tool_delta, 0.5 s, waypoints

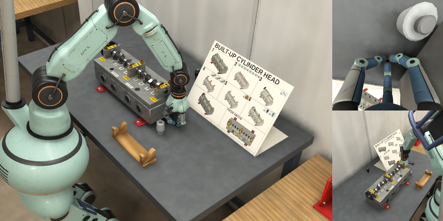R 56 1153 1366, -1 100 6, -45 -6 89, 9, tips 0 -13 146, 12 6 146, -10 6 146. Base. Camera 1988, 1 62 78, 100 -1 0

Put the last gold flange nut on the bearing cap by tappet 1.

R499502461500500500491t500505497i493497497m507496496
